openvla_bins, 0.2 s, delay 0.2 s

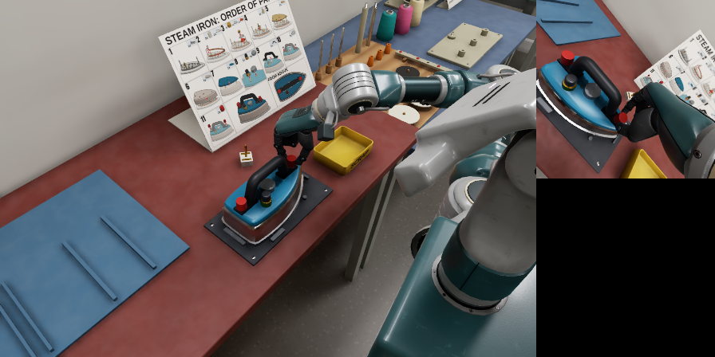R 51 -46 871, 0 67 74, -92 -29 26, 8, tips 15 30 124, 15 62 126, 7 44 66, -10 42 58, -21 41 53. Base. Camera 707, 0 -69 -72

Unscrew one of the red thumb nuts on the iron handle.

128 128 128 128 128 128 33 128 123 129 128 133 129 128 128 128 128 128 128 128 129 127 128 128 128
